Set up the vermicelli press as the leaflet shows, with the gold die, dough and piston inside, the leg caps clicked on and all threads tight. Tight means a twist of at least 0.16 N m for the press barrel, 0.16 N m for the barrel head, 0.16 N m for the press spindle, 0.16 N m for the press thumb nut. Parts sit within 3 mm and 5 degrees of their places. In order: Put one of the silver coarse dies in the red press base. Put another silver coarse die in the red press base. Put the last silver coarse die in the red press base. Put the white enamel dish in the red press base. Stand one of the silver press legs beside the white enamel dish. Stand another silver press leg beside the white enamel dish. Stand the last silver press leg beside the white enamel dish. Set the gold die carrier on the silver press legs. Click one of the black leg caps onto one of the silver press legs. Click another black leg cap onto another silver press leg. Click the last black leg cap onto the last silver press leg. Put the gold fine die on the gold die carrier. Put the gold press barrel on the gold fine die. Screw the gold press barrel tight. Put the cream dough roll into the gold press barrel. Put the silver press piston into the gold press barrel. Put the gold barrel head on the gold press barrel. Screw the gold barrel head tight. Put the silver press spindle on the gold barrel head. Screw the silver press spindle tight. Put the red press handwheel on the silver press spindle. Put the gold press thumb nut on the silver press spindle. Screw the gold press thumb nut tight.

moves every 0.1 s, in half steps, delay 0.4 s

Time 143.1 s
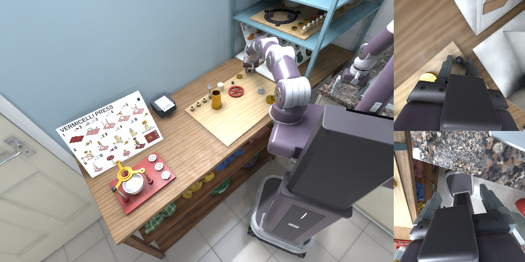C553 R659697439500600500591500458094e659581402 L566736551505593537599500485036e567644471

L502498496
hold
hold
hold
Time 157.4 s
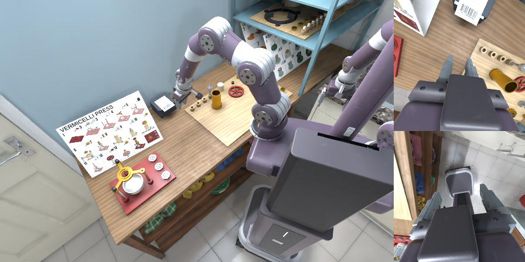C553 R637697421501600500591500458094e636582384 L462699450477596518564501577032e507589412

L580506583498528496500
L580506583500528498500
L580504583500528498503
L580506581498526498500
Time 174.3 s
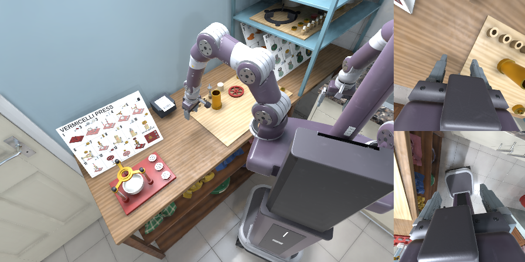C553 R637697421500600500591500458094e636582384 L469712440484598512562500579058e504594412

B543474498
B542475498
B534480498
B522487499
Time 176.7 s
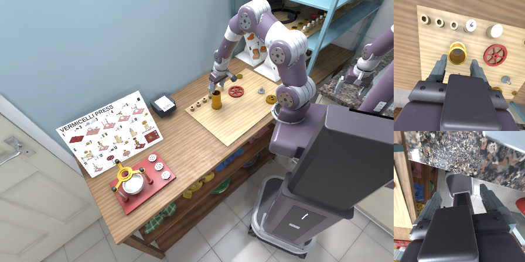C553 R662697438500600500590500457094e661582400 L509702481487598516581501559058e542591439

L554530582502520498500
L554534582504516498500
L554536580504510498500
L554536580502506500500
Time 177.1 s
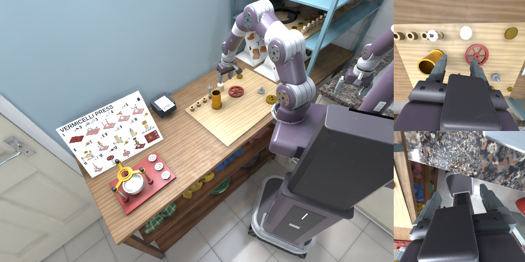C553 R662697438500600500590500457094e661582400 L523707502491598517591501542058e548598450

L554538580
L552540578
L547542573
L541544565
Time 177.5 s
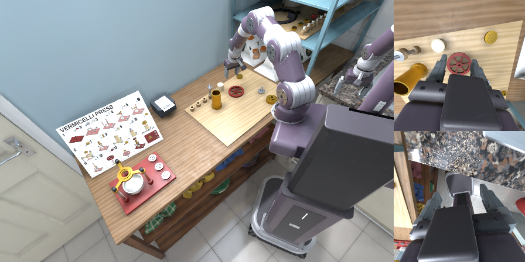C553 R662697438500600500590500457094e661582400 L533713518493598519594500535058e554610461

L530538543
L518530522
L507516509
hold
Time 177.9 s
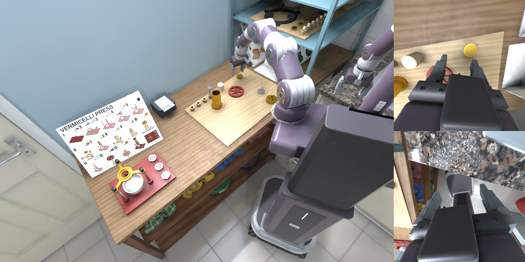C553 R662697438500600500590500457094e661582400 L545724536493598518594501534058e560628469

L500498498
hold
L500500498
L500514498502498498500
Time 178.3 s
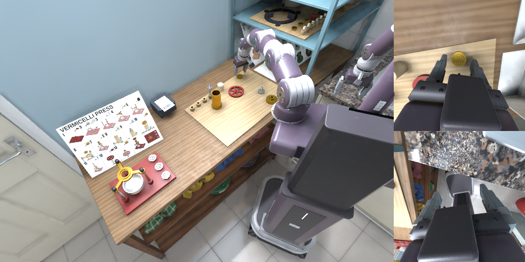C553 R662697438500600500590500457094e661582400 L547728540493598519594500534058e561635471

L500526496
L500528496
L500524498
L500512498
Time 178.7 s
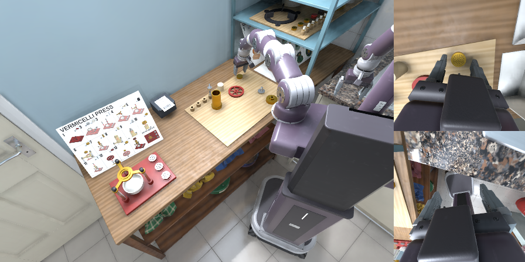C553 R662697438500600500590500457094e661582400 L547729540493598519594500534058e561636471

hold
hold
L500496496500500500472
hold
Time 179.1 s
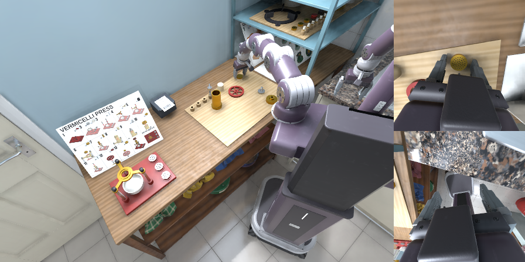C553 R662697438500600500590500457094e661582400 L547736540493598520594499535058e561641471

hold
hold
hold
hold
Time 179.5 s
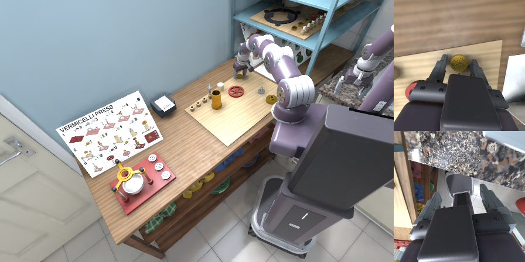C553 R662697438500600500590500457094e661582400 L547735539493598520594499535041e561641471

L499480494
L493462487500502500500
L480448464
L466442442500504500500
L455442427
L450450418
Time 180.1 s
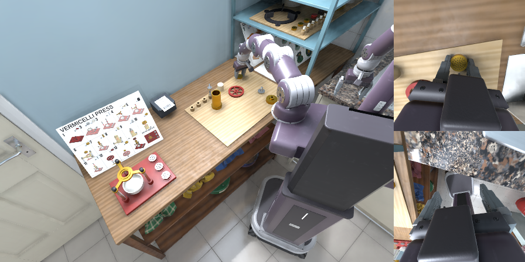C553 R662697438500600500590500457094e661582400 L546733539493598520594499535041e560636470

L448456416498498502500
L448458416498496502500
L447458414498490500500
L447458414498484500500
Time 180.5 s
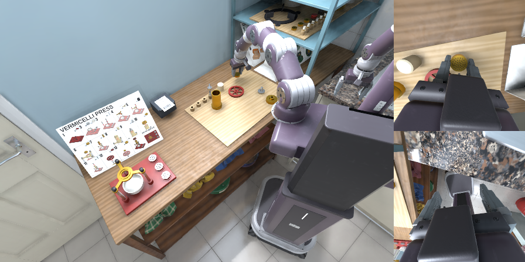C553 R662697437500600500590500457094e661582400 L537720524494598521594499533041e554616463

L447458414498480500500
L447458414498478500500
L448464420498480500500
L452472423496480500500
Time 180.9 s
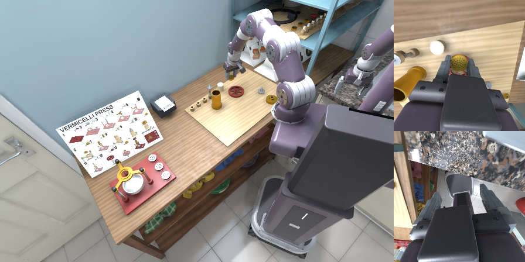C553 R662697438500600500590500457094e661582400 L527713509492598521593499538041e548603453

L448480418498478502500
L445488412498476502500
L445492412498474500500
L446494418498474500500
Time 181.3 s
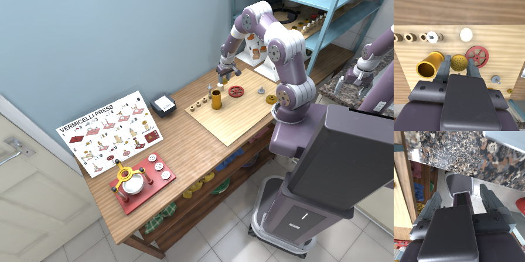C553 R662697437500600500590500457094e661582400 L515705492490598519586499551041e543593442

L459496435498480502500
L474496457500488502500
L488498477500494500500
hold
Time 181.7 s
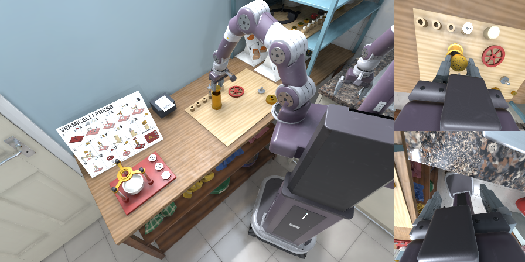C553 R662697437500600500590500457094e661582400 L503703474487598516575499566041e537590433

hold
hold
L500496498
R502490498e500492500 L500488496e498490504
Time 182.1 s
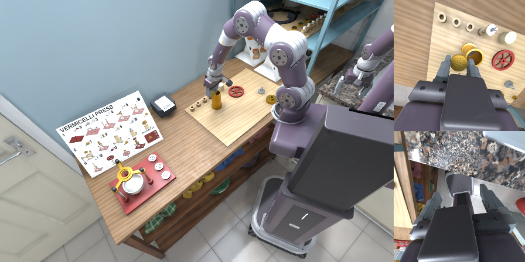C553 R662697437500600500590500457094e661582400 L498703466485598515570500572041e536589430

R502474498e500476500 L500474496e498474504
R500458498e500460500 L502458498e500462502
R500448496e498452498 L502448498e502454500
R502444496e499448494 L500442498e504448498
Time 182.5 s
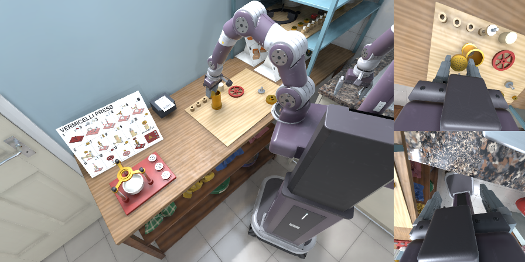C553 R662696438500600500590500457094e661581400 L498701466485598515570500572041e535588430

R502448498e500452498 L500446498e502452498
R500452498e500454500 L500450498e500454500
R500458498e500458502 L500456498e498456502
R500466498e499464508 L502466498e495464506
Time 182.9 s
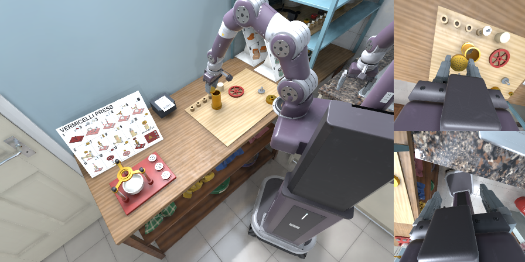C553 R662684437500600501590500457094e661571399 L498690466485598515570500572041e536578430

R502482498e499478508 L502482496e495480506
R502494498
hold
hold
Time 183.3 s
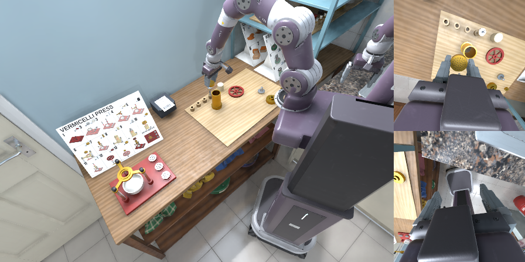C553 R662677438500600500590500457094e661562399 L498682466485598515570500572041e535569430

hold
hold
B496502500
B488507500
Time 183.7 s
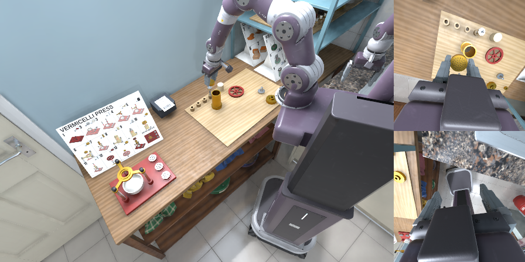C553 R662676438500600500590500457094e661561400 L498682466485598515570500572041e535568430

B477513500
B466518501
B457522501
B451526501
B446529501
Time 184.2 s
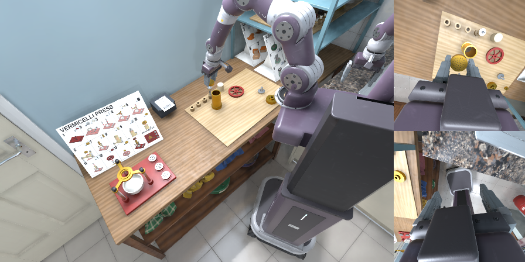C553 R660677436500600500590500457094e656561396 L496681465485598515570500572041e530568427

R502500500 B445530501
B445530501
B448528501
B453525501
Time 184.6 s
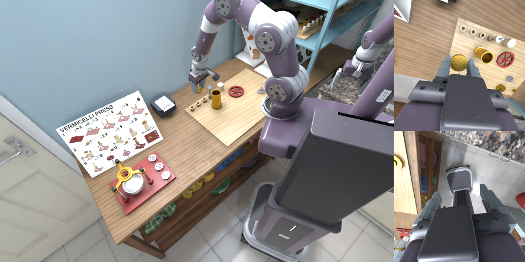C553 R638676420500600501591500458094e637561382 L474682448485598515569499572041e511568412

B461521501
L506496501 B470516501
B481511501
L508498505498500502500 B492505500
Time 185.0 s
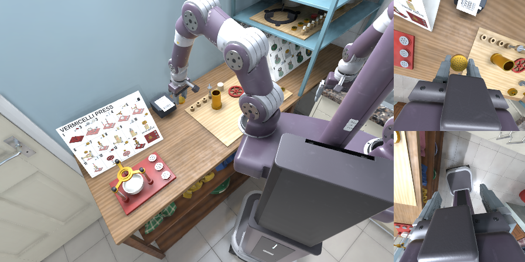C553 R619676406501600500591500458094e616561367 L455682434485598515569499572041e490568397

hold
hold
hold
hold
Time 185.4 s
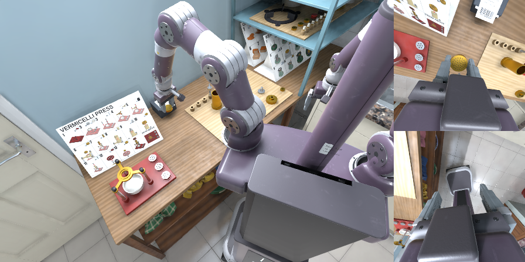C553 R608676398501600501591500458094e608561361 L444682426485598515569500572041e482568391

hold
L490500481500494500500
L480502464500488500500
L466506442500482500500
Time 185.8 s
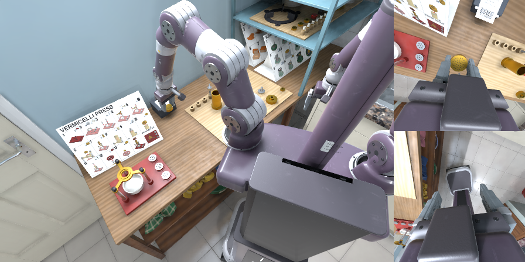C553 R609677399500600500591500458094e608561361 L445682427484598514569501572041e482568391

L452510421500476500500
L445512410500472500500
L442512405500470502500
L441510407500470502500
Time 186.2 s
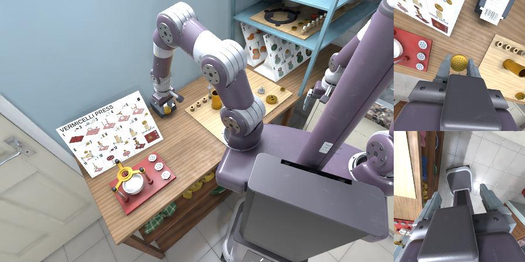C553 R609676399500600500591500458094e608561361 L441682421484598513565500576041e479568388

L443512408498470500500
L443512408498472500500
L442512405498472502500
L442512405500472502500
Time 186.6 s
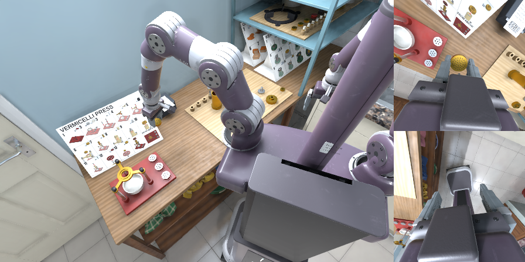C553 R609676399500600500591500458094e608561361 L427686400482598510545499589041e471570378

L443512408500472502500
L443510408498474502500
L443512408498476502500
L445516412500476502500
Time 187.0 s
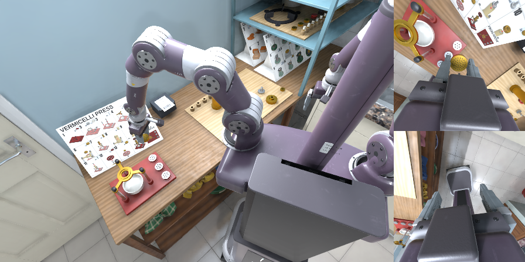C553 R609676399500600500591500458094e608561361 L416689383481598506528499596041e463575368

L450520418500480502500
L464522442498486502500
L481520466
L494512485
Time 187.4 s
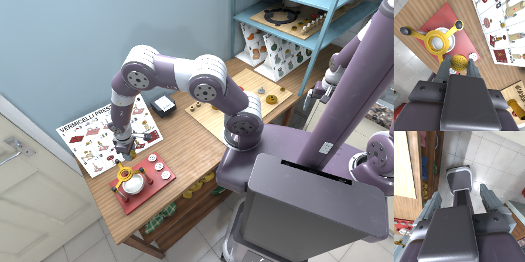C553 R609676399500600500591500458094e608561361 L402693362480598502507499600041e456581358

hold
L502498500500498500500
hold
hold
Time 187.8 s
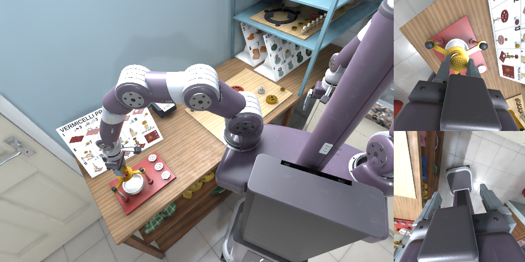C553 R608676399500600501591500458094e608561361 L396697353479598500500500600041e453587353

hold
hold
hold
L504496502
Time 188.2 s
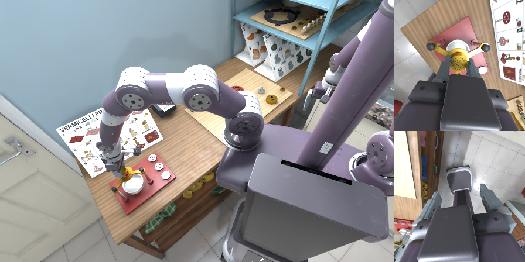C553 R609676399500600501591500458094e608561361 L396697353479598500500500600041e453587353

hold
L502498500
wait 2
L504500498
L504502498
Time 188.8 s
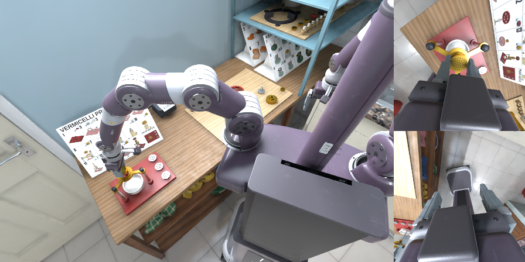C553 R609676399500600501591500458094e608561361 L396697353479598500500500600041e453587353

L506506497500500498500
L506508497
L504508498
L502506500
L502506500
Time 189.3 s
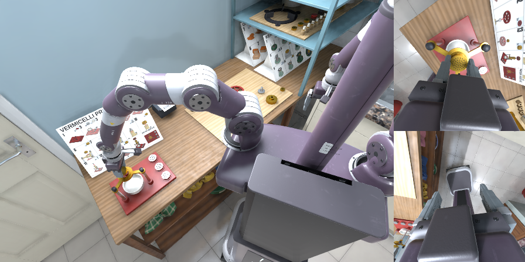C553 R609676399500600501591500458094e608561361 L397699353480598500500500600041e452588353

L502508500
L502508498
L502508498
L504506500
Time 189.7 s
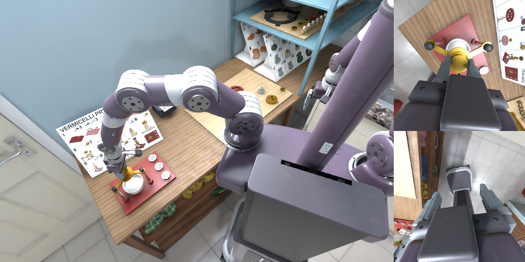C553 R609676399500600501591500458094e608561361 L397701353480598500500500600041e452589353

hold
hold
hold
L502498500500500500500
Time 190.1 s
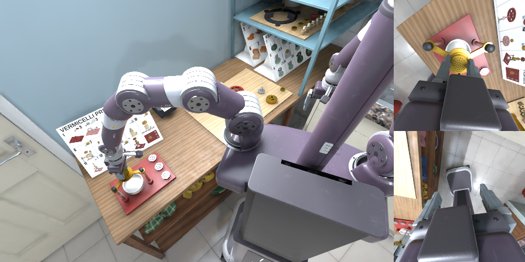C553 R609676399500600501591500458094e608561361 L397702353480598500500500600041e451591353

hold
hold
hold
L502500498500500500514
L502500498500500500512
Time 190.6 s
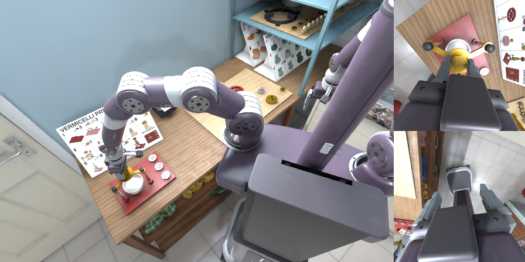C553 R608676399501600500591500458094e608561361 L397702353480598500499500600041e451591353

L502500500
L502500500500502498500
hold
L504486500500500500500
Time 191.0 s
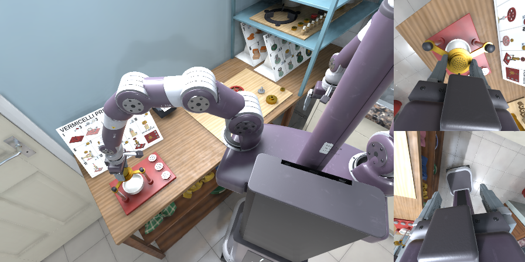C553 R609676399500600501591500458094e608561361 L397702353480598500499500600053e451591353

L504468502
L518460516500504498504
L536464538501512494503
L554476560499518490500
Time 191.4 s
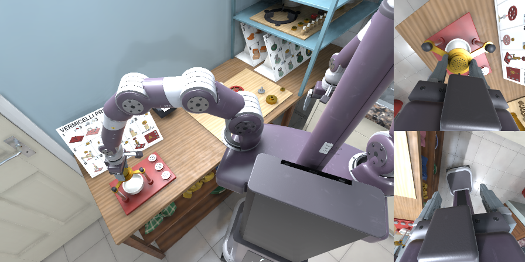C553 R608676399501600501591500458094e608561361 L397701353481598500500500600053e451590353

L569490576497522488500
L574498582497524486500
L576502584499526486500
L576504582499526486500
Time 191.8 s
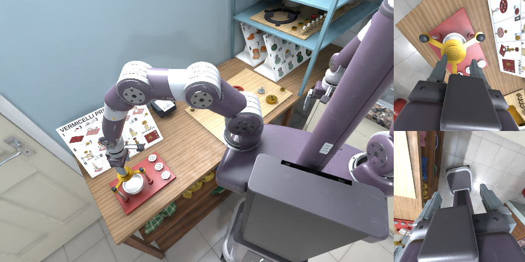C553 R609676399501600501591500458094e608561361 L404695361484599502508500600056e455583357

L574506582497524486504
L574506582497518488500
L576504582499510492500
L574504584500502496500
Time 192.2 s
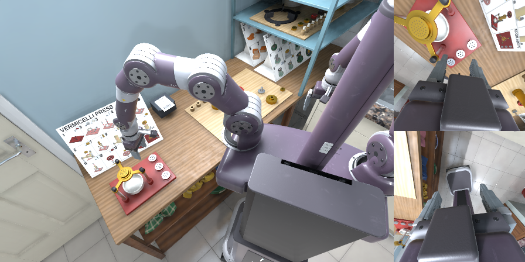C553 R609676399501600500591500458094e608561361 L420695378494600501526500596056e460579368

L572504582500496496503
L572504582502492498500
L574504582502490498500
L572504582502490498500
